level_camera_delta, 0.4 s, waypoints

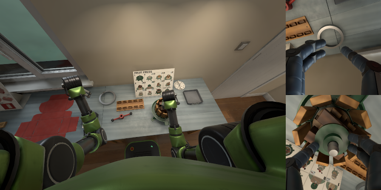R 206 753 357, -2 100 -3, -62 -3 -78, 55, tips 0 -37 145, 12 36 147, -12 36 147. L -445 635 383, 4 98 17, -97 0 25, 29, tips 0 24 145, 12 -23 147, -12 -23 146. Base. Head -6 59. Camera 950, 0 86 51, 100 0 0

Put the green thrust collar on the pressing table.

R500501501500500500489t500505500i500495500m500495500 L500500500500500500499i500500500m500501500 B500500500
